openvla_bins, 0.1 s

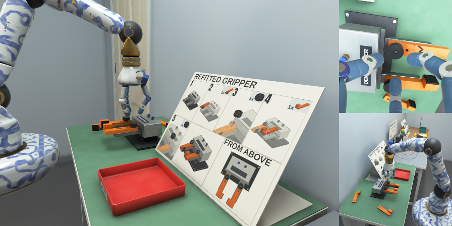R -128 -9 773, -2 97 24, -100 0 -10, 36, tips 0 -26 147, 23 13 147, -23 13 147. Base. Camera 1165, 2 -97 -24

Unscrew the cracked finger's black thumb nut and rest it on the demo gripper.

128 133 129 128 128 128 66 128 128 128 128 128 128 128 128 128 128 128 128
